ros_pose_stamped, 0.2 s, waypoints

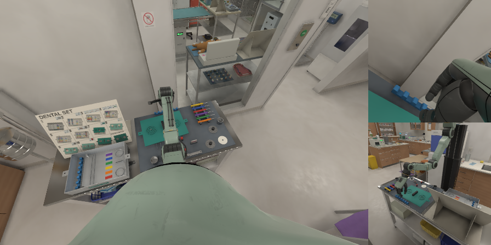R 775 67 943, -6 -1 -100, 99 15 -6, 8, tips 19 37 148, 21 76 150, 7 52 90, -13 48 79. Base. Camera 102 -8 1699, 57 -6 -82, -11 -99 0
pose: {position: {x: 0.7751, y: 0.0675, z: 0.9429}, orientation: {x: -0.650, y: -0.759, z: 0.021, w: 0.019}}
gripper: {position: 0.0084}
thumb: {thumb_x: 0.0188, thumb_y: 0.0365, thumb_z: 0.1483}
index: {index_x: 0.0209, index_y: 0.0760, index_z: 0.1503}
middle: {middle_x: 0.0075, middle_y: 0.0521, middle_z: 0.0899}
ring: {ring_x: -0.0134, ring_y: 0.0483, ring_z: 0.0794}
base: {forward: 0.0000, left: 0.0000, turn_left: 0.000}

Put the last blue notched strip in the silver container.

pose: {position: {x: 0.7942, y: 0.0567, z: 0.9242}, orientation: {x: -0.663, y: -0.748, z: 0.021, w: 0.015}}
gripper: {position: 0.0088}
thumb: {thumb_x: 0.0189, thumb_y: 0.0364, thumb_z: 0.1483}
index: {index_x: 0.0207, index_y: 0.0758, index_z: 0.1503}
middle: {middle_x: 0.0074, middle_y: 0.0522, middle_z: 0.0901}
ring: {ring_x: -0.0134, ring_y: 0.0483, ring_z: 0.0795}
